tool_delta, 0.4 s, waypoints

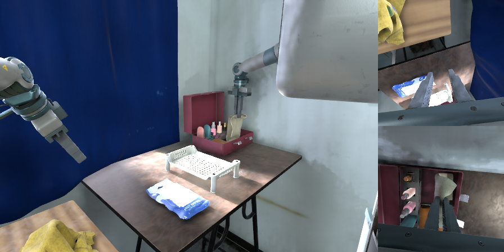R 282 294 1275, 0 100 0, 67 0 -74, 8. L -318 250 600, 19 84 51, -69 -26 68, 39. Base. Camera 461, 0 27 96, 100 -1 0

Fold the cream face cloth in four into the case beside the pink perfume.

R497461518508500495497 L500500500500500500500
